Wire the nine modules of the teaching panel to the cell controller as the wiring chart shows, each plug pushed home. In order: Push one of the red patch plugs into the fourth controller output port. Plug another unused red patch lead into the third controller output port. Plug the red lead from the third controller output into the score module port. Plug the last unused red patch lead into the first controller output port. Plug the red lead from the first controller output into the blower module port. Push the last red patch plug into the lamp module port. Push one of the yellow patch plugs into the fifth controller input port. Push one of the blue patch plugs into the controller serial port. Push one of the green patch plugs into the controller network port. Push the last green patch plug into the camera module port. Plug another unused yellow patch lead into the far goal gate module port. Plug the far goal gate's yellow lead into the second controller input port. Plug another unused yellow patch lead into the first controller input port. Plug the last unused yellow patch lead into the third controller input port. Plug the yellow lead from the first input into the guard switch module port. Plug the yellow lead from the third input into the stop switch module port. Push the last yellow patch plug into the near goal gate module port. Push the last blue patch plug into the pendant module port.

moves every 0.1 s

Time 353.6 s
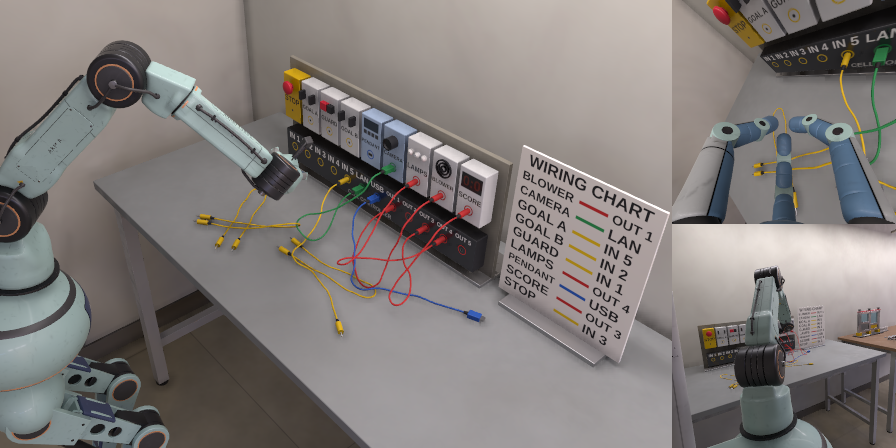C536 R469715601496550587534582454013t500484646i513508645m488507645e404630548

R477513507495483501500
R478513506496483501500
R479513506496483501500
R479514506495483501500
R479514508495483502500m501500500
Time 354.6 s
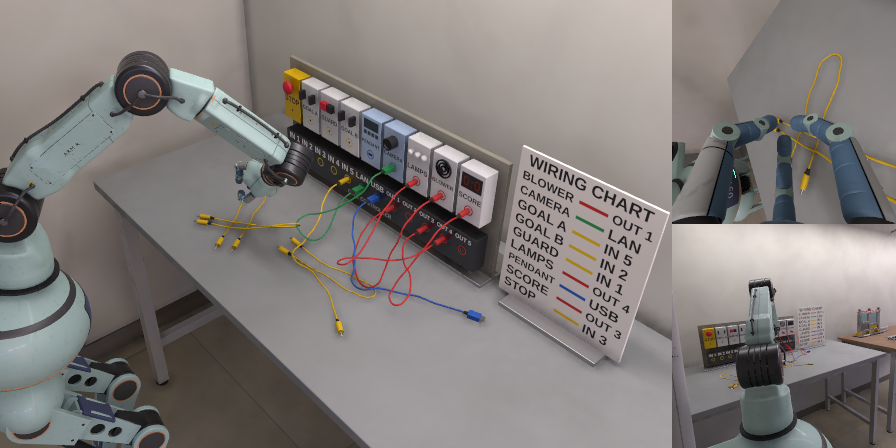C536 R444730608445561557556578471018t500483646i515509646m485509646e410640559

R481512507496483502500t500502499i499499499m502498499
R480512507495483502500t500505498i494496497m506496497
R480511507495483502500t500501500i499499500m501499500
R480512507496483502500t500503499i496497498m504498498
R482513507496484502500t500498501i503502502m497502502
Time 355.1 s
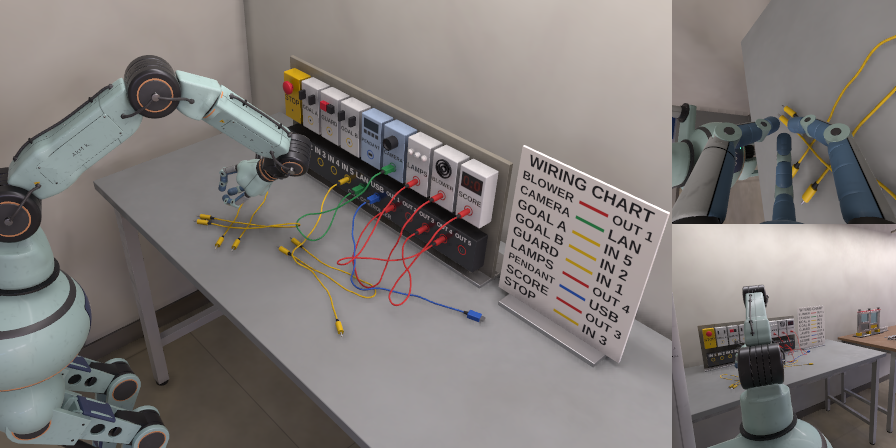C536 R433736611429562532560578484012t500485646i512507645m489507645e411646569

R481514507495484502500t500498501
R483516507496485501500i503502502
R487522505497489501500
R493523503498494501500
R497520501499497501500
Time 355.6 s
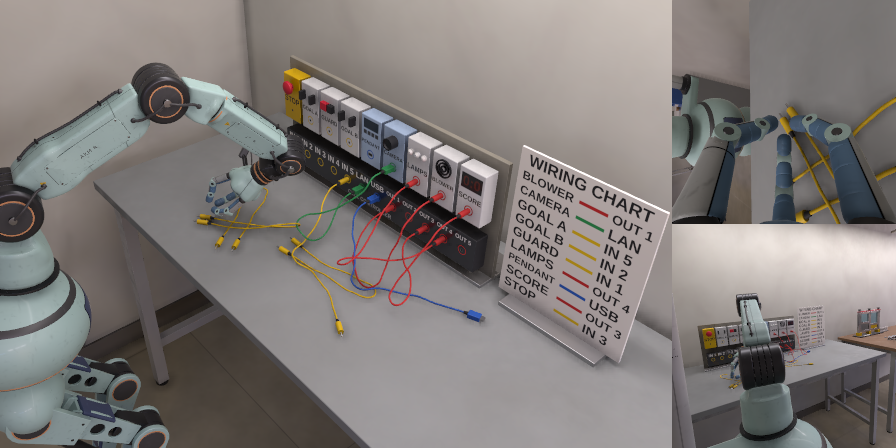C536 R425747613422561510561579492016t500484646i514508646m486508647e412654578

R500512500500499500500
R500506500
hold
hold
hold
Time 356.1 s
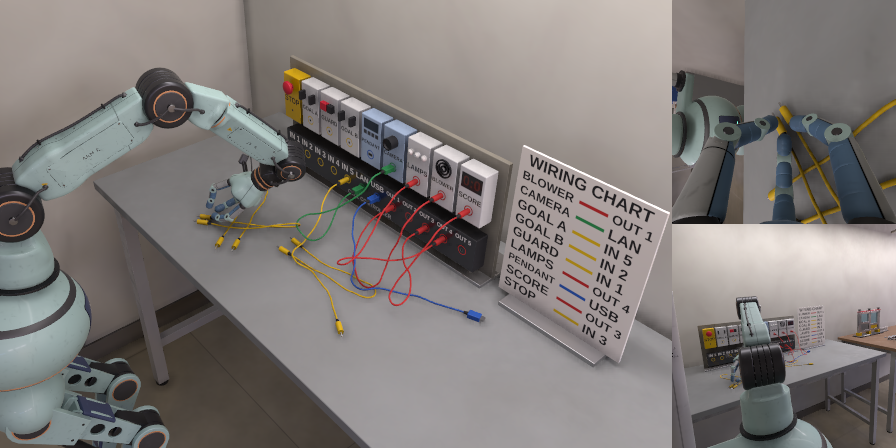C536 R425750613422561509561579493016t500484646i514508646m486508647e413656578

R493501502500501500500
R486502505499502500500
R486505505
R491507503
R497508501
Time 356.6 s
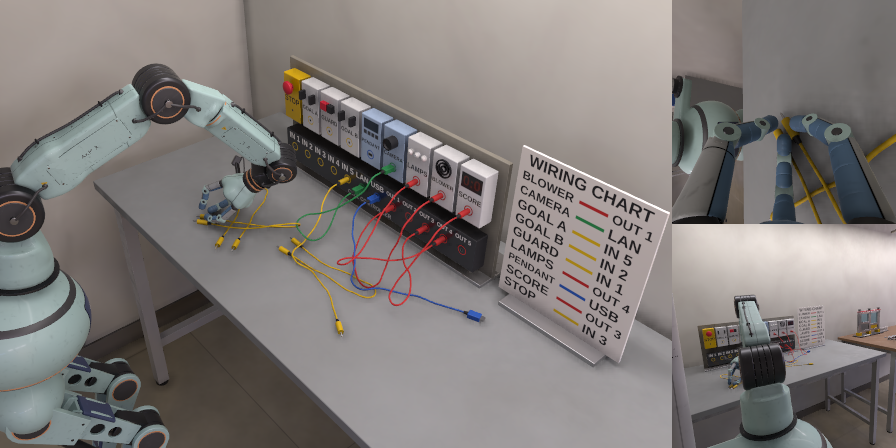C536 R419753615422562510561579491016t500484646i514508646m486508646e412655580

R499507500
R500506501
R500506503
R500507503
R501506501
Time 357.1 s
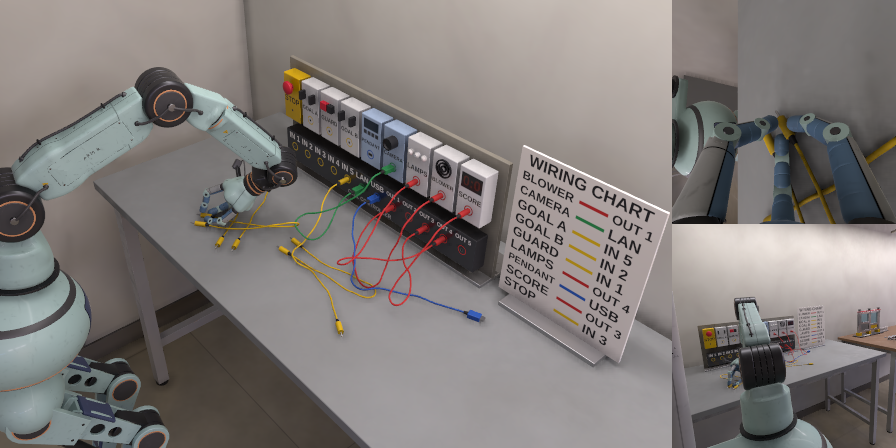C536 R420755616422561510561579491014t500484646i513505645m485504646e413657580

Rm500504501
Ri502505502
Ri502507503m500507502
hold
Ri502508503m500508502
Ri503509503m500509502
Rt500501500i501506502m501507501
Rt500503499i496502500m505502499
Rt500507497i492499497m509499496
Rt500507496i490498495m511498495
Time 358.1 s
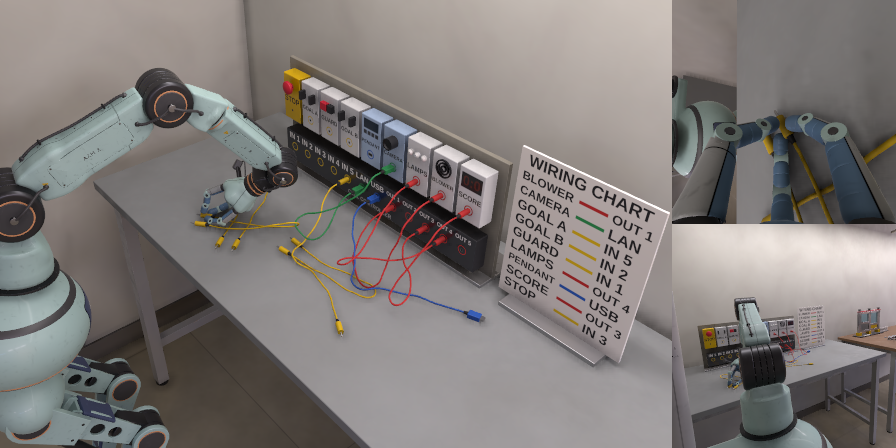C536 R420756616422562510561579491010t500486646i512503645m487503645e413657580

Ri491499496
Rt500503499
hold
hold
R499494500t500502499
R500485500
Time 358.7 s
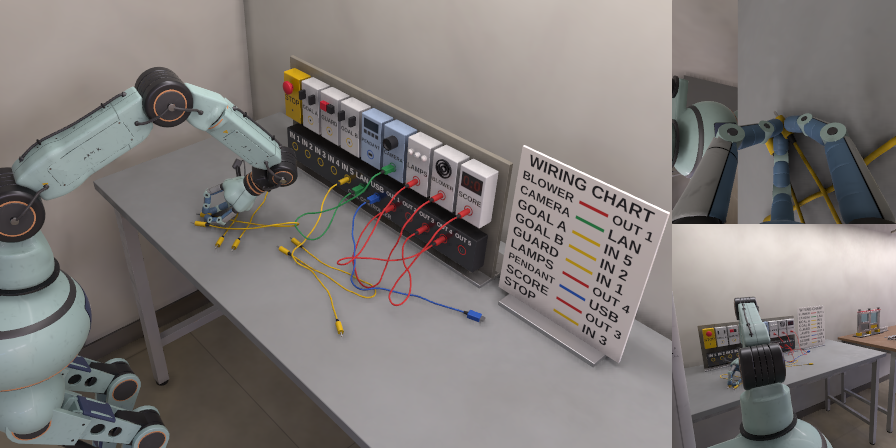C536 R420754616422562510561579491007t500490644i511503645m487503645e413657580

R503475500501504499500i491499496m510499496
R506472500500508497500
R511476499500511496500
R515482499500515496500
R515486499500517496500
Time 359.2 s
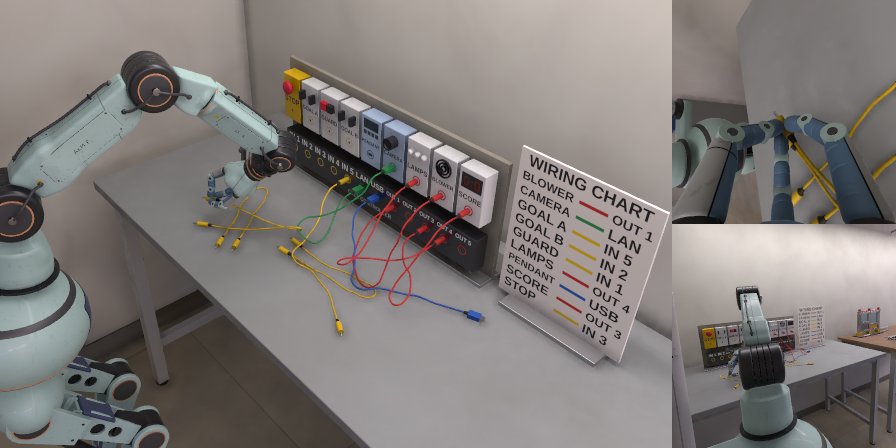C536 R425742616430566526563575479007t500491644i511503645m488503645e409645574

R515487500500517496500t500500501
R515487501500517496500
R516488501500517496500t500500499
R516488500500517496500i490499496
R516488500500517496500
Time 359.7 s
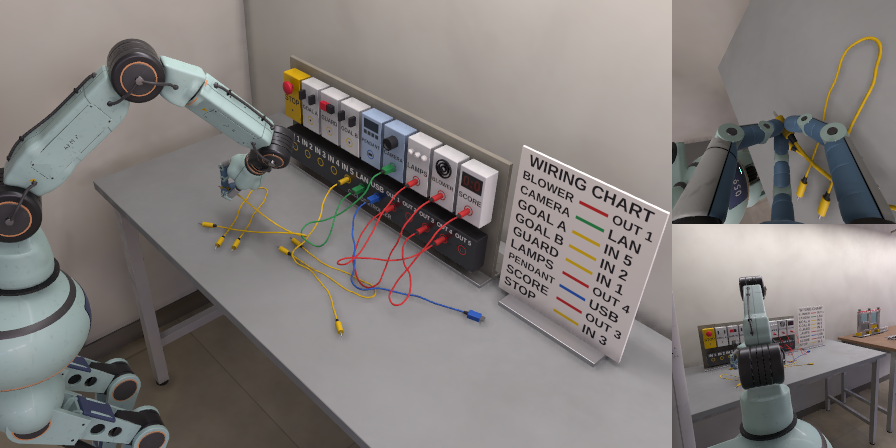C536 R434735617446571546558570459007t500490643i511503645m488503645e405636567

R516488500500517496500t500501499i492499496
R517489500500517497500t500501500
R516488500500517497500
R515487500500517497500
R515487501500517497500
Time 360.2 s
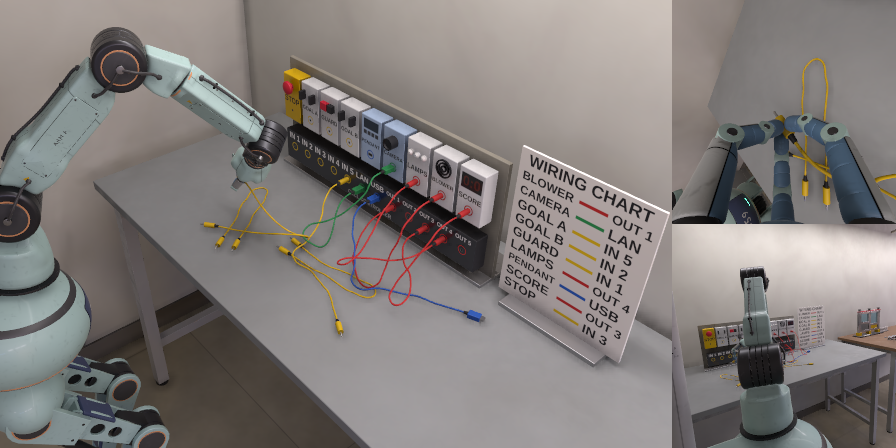C536 R444729617468573560546567442006t500491643i512503645m488503645e399629562

R517488501501517498500
R518487500501518498500
R518487499501518498500
R517489499501517499500
R519490500501517499500i491499496
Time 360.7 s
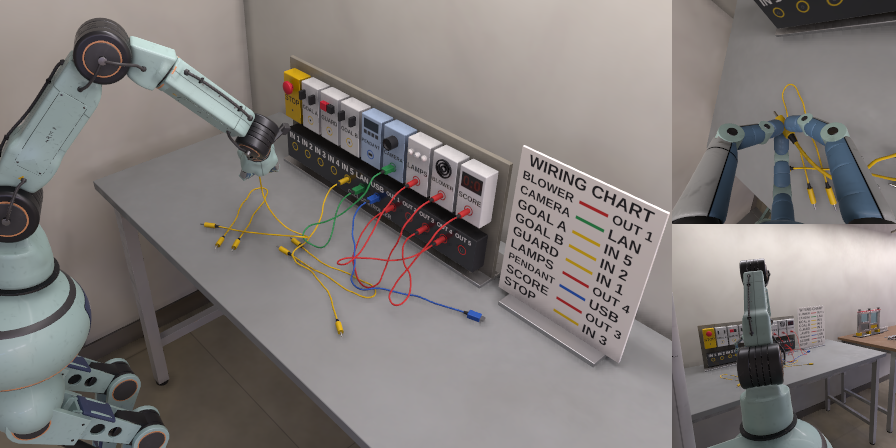C536 R454722617491573568526568431006t500491643i512503645m488503645e394623559

R520492500501518499500
R520493500502517500500
R521493500502517500500
R521495500502517500500t500501500
R522495500502518500500
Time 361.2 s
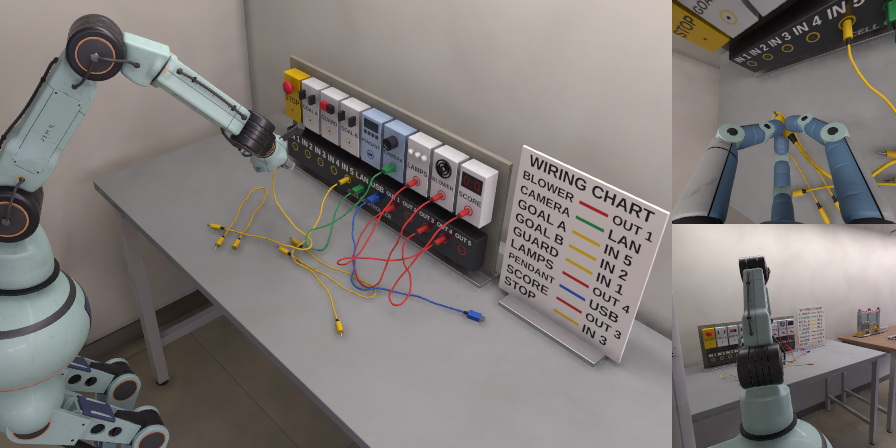C536 R467718618514570570502570429006t500491643i511503645m488503645e391621558

R522494500502517500500
R522494500503517501500
R523494500504518501500
R522494500504517501500
R522493500504517501500
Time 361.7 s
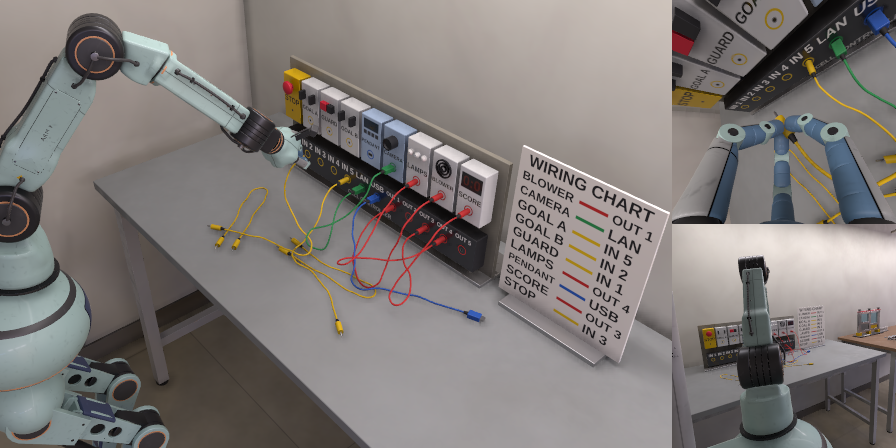C536 R480715617534567566478574436006t500491643i511503645m488503645e391621559

R522493500504517501500
R522493500504517501500
R523494501504517501500
R525495503505516501500
R526496507504512501500
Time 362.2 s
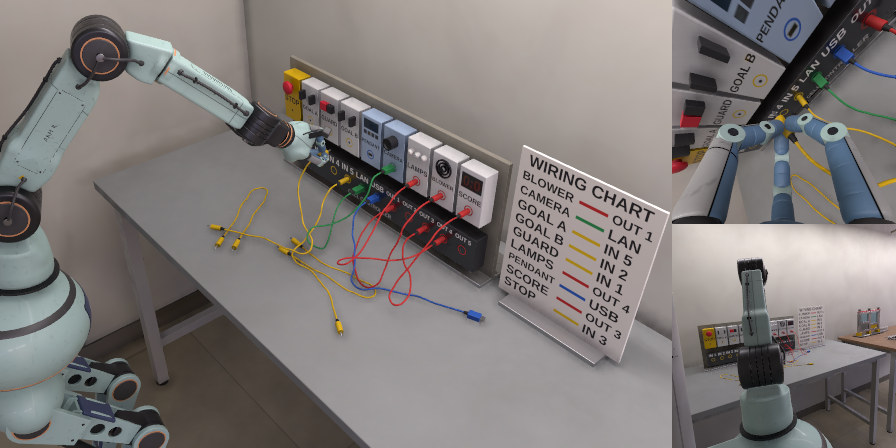C536 R493712618552563558459578453006t500491643i511503645m488503645e392622561

R524498512502508501500
R518499512501504500500
R513498510
R507499505
hold
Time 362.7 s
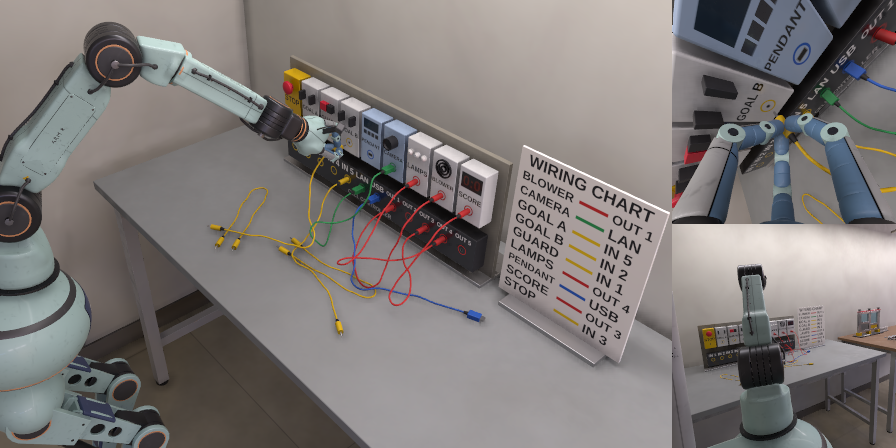C536 R501711623554562556456578456006t500491643i511503645m488503645e396627564

hold
hold
hold
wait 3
R502498502500501500500
R504497504499502501500
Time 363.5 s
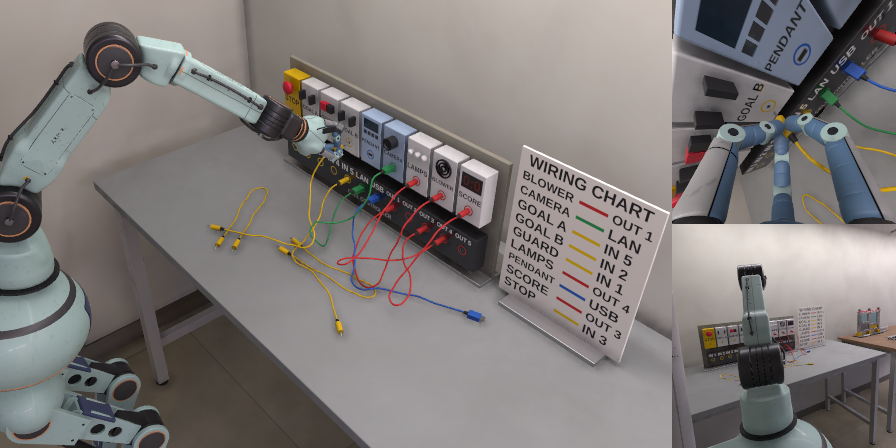C536 R501711623555562556456578456006t500491643i511503645m488503645e396627564

R504497505
R504497504499501501500
R503498502
hold
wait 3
Ri491500496
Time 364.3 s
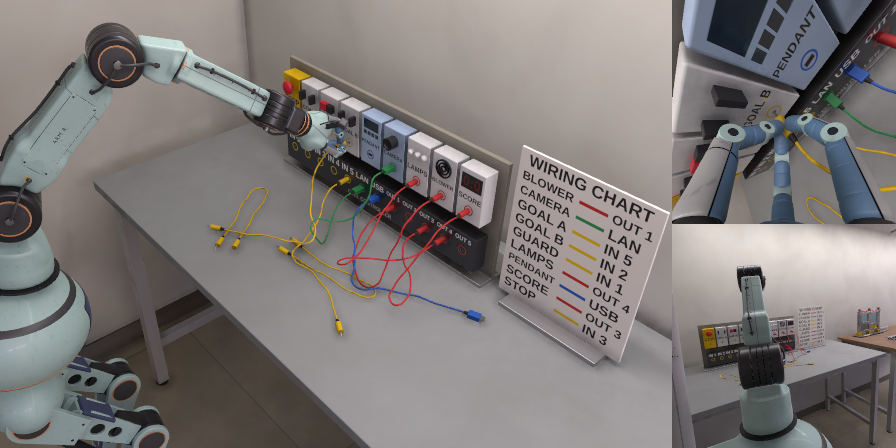C536 R503710625555564554454577456006t500491643i511503645m488503645e397627565

hold
hold
R500501501
R501503502
R501503503t500501499
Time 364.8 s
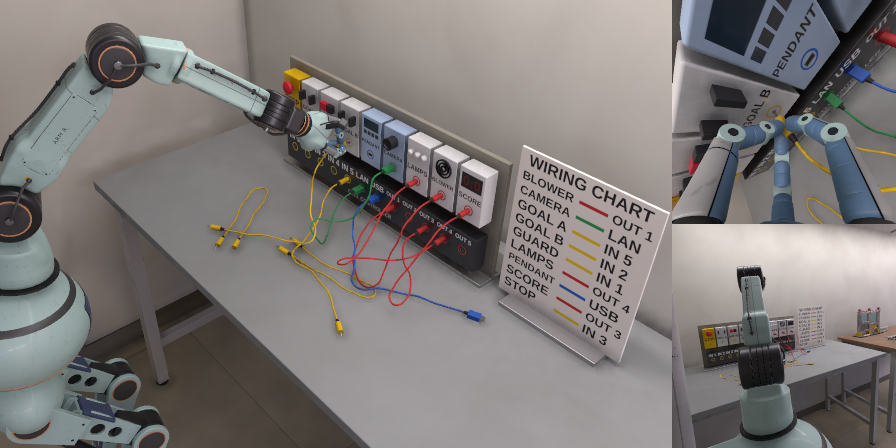C536 R503710625555564554454577456006t500492643i511503645m488503645e397628565

R501502503
R501501503
R502501502m509499497
Ri491499496
R501500501
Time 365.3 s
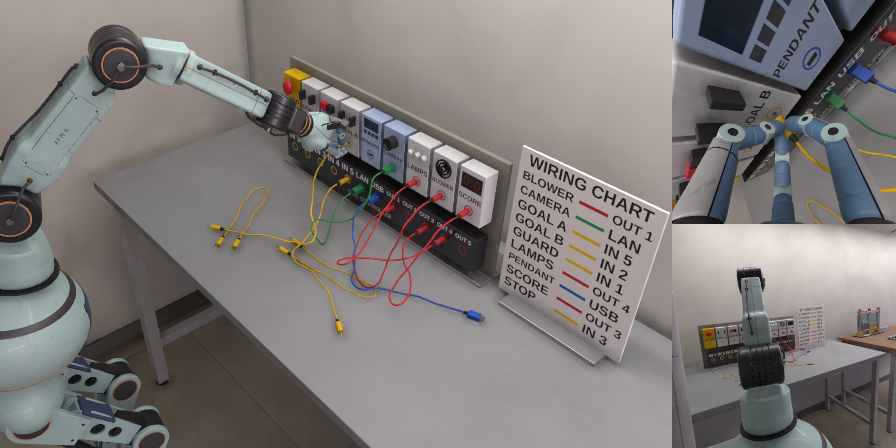C536 R503711626555564554454577456006t500492642i511504645m488504645e398629566

Rt500499501i492498496m509498496
hold
hold
R502500501t500502499i489497495m511496494
R502500502i488496494m512496494
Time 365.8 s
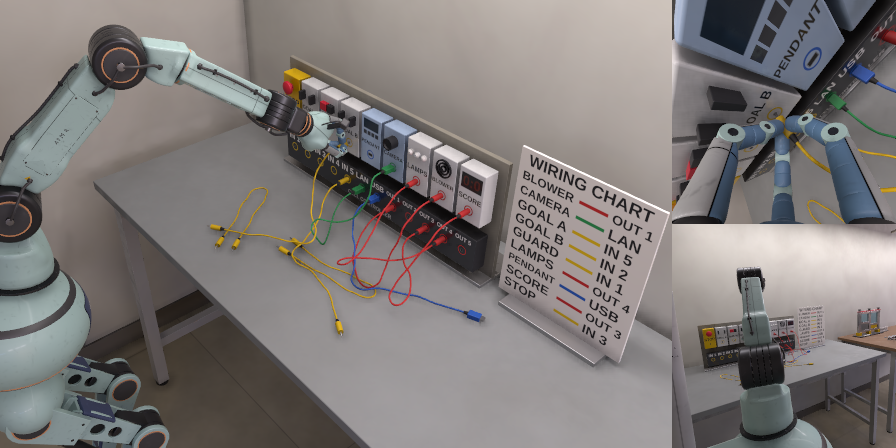C536 R504711626555564554454577456006t500491643i511504645m488504645e398629566

R503500503t500503498
R503500504t500502499
R503500504m512496494
R503500503
hold
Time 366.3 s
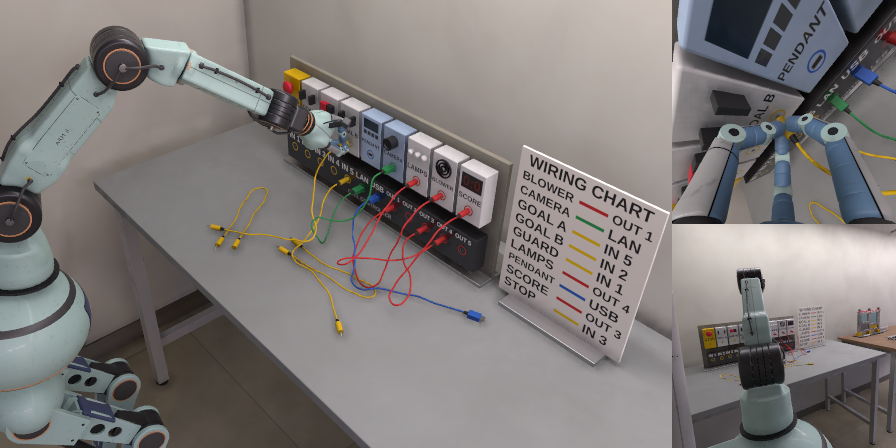C536 R505710627555564554454577456004t500493642i511503645m489504645e399630566

hold
hold
R501501501
R500501501t500501500i491497496m509497496
R500501501t500501500i497499499m503499499
Rt500499500i501501500m499501500
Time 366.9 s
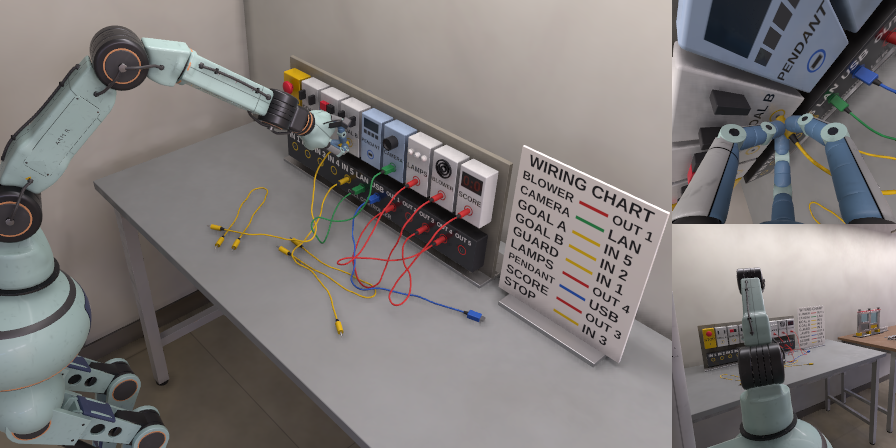C536 R504710627555564554454577456005t500493643i511503645m488504645e398629566

Rt500497500i503502500m497502500
Rt500494500i504503500m496503500
Rt500489502i507506500m493506500
Rt500489503i506506501m494505501
Rt500491503m496504501
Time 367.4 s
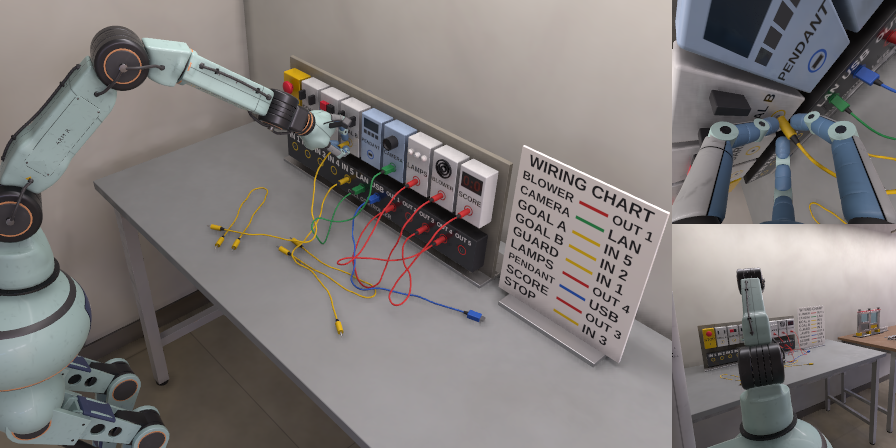C536 R505711627555564554454577456022t500483644i518509645m482509645e398629566

R499500500501500499500t500495502
R497501500504501496500t500497501i501501501
R496502499507501493500
R496504498508502491500i500501501
R497504497509502489500
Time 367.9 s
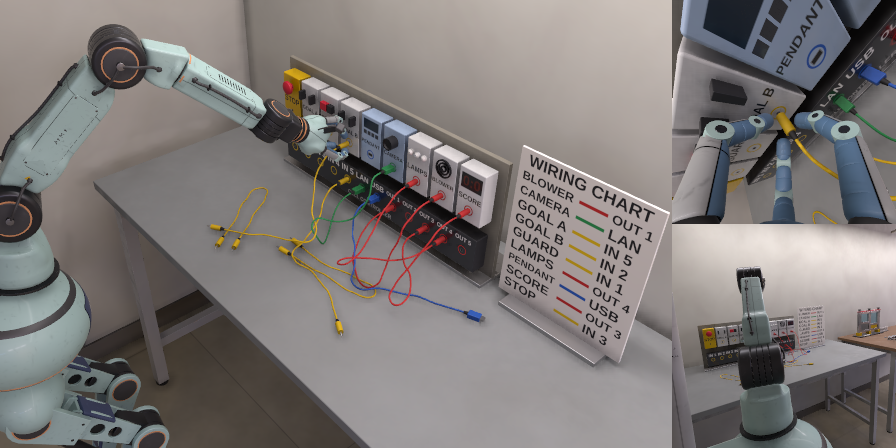C536 R503711627561554558461584464029t500478646i520511647m480511646e398628566

R497504496510502488500
R497503496510503488500
R497504496511503488500
R496504497510503488500
R497503498508502491500
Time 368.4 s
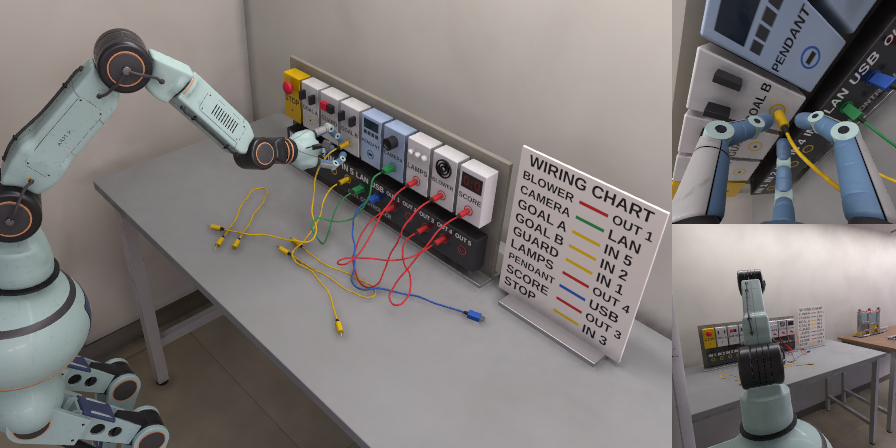C536 R501713625573527563479596482029t500477646i520512647m480511646e400631567

hold
R500500500501500499500
hold
hold
R502500500t500504501i495497500m504498501
hold
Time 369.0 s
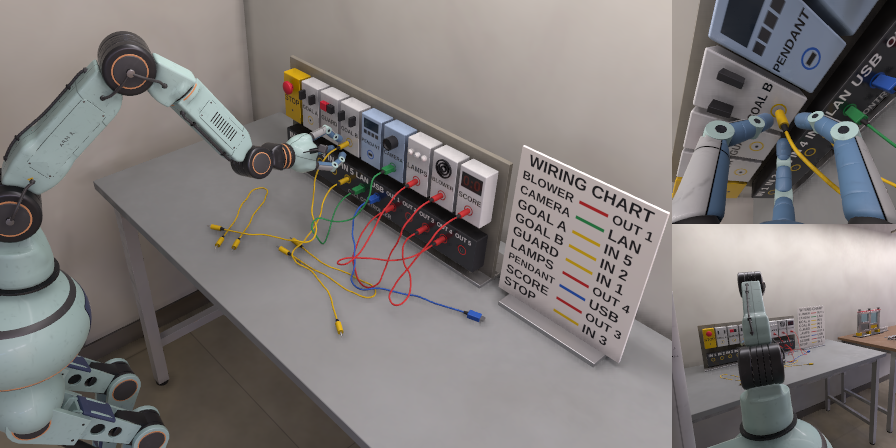C536 R501713625574523563483597485028t500478646i519511647m481511646e401633567

R502499500t500505500m504498500
Rt500506500i495497500m505497500
R500500500t500506500i495497500m505497500
Rt500505500i495497500m505498500
Rt500506500i495497500m505497500
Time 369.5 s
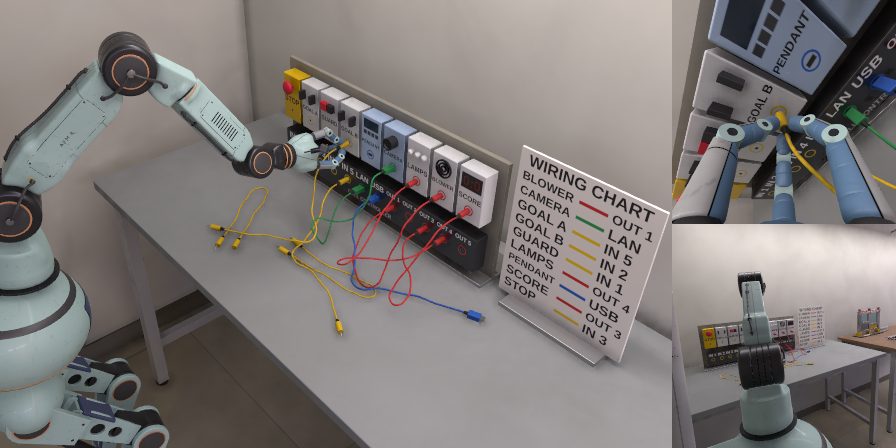C536 R502713625574523563483597485012t500486647i512507647m487507647e401633567

Rt500502499i495497499m505497499
Rt500500499i499499499m505497499
Rt500510495i487492492m512493493
Rt500520489i477486483m522488484
Rt500522488i475486481m523487482
